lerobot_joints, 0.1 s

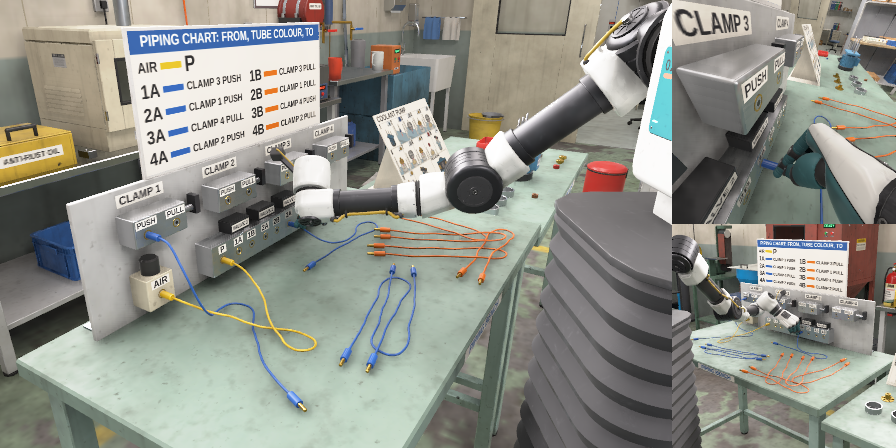R joints 40 12 43 -38 -78 132, 571 -488 62, 42 -27 -87, -54 -84 0, 0, tips 8 51 122, 19 39 121, 6 47 65, -10 42 56, -22 42 51. Torso joints 389. Base. Camera 486 638 528, 0 -92 -38, -100 0 1
{"j1.pos": 40.1, "j2.pos": 11.6, "j3.pos": 42.7, "j4.pos": -37.5, "j5.pos": -78.2, "j6.pos": 132.5, "grip.pos": 0, "thumb_x.pos": 7.5, "thumb_y.pos": 51.0, "thumb_z.pos": 122.0, "index_x.pos": 18.9, "index_y.pos": 39.0, "index_z.pos": 120.9, "middle_x.pos": 6.2, "middle_y.pos": 46.6, "middle_z.pos": 65.4, "ring_x.pos": -9.8, "ring_y.pos": 41.8, "ring_z.pos": 56.1, "little_x.pos": -21.7, "little_y.pos": 41.7, "little_z.pos": 51.0, "t1.pos": 389.4, "forward.pos": 0.0, "left.pos": 0.0, "turn_left.pos": 0.0}

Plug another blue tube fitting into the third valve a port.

{"j1.pos": 41.2, "j2.pos": 11.7, "j3.pos": 40.7, "j4.pos": -37.8, "j5.pos": -77.2, "j6.pos": 133.0, "grip.pos": 0, "thumb_x.pos": 18.9, "thumb_y.pos": 74.4, "thumb_z.pos": 110.8, "index_x.pos": 22.3, "index_y.pos": 22.0, "index_z.pos": 110.7, "middle_x.pos": 6.5, "middle_y.pos": 45.3, "middle_z.pos": 63.4, "ring_x.pos": -10.8, "ring_y.pos": 43.6, "ring_z.pos": 55.3, "little_x.pos": -21.3, "little_y.pos": 41.5, "little_z.pos": 51.4, "t1.pos": 389.4, "forward.pos": -0.1, "left.pos": -0.1, "turn_left.pos": 0.0}
